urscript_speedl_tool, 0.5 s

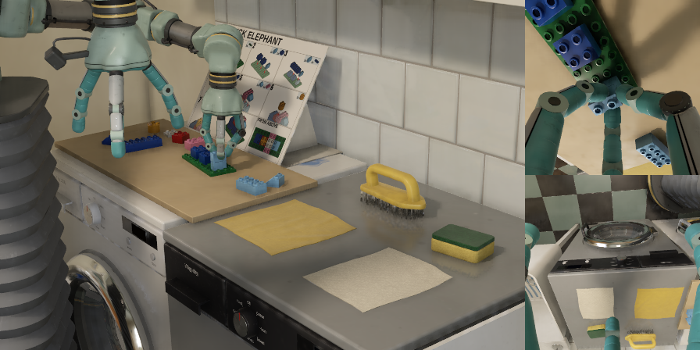R -204 346 1178, 0 100 0, -4 0 100, 142, tips 0 -82 147, 71 41 147, -71 41 147. L -109 603 1857, -6 100 -2, 87 6 48, 11, tips 0 12 145, 12 -7 146, -13 -8 145. Base. Camera 664, -1 34 94, 100 3 0

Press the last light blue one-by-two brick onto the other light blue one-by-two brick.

speedl(in_tool([0.000, -0.001, 0.000, 0.00, 0.00, 0.00]), a=5) # right
rq_move(0) # right
set_thumb([0.000, 0.000, 0.000]) # right
set_index([0.000, 0.000, 0.000]) # right
set_middle([0.000, 0.000, 0.000]) # right
speedl(in_tool([0.000, 0.001, -0.001, 0.00, 0.00, 0.00]), a=5) # left
rq_move(253) # left
set_thumb([0.000, 0.011, 0.004]) # left
set_index([0.031, -0.006, 0.026]) # left
set_middle([-0.030, -0.006, 0.023]) # left
set_base([0.000, 0.000, 0.000])
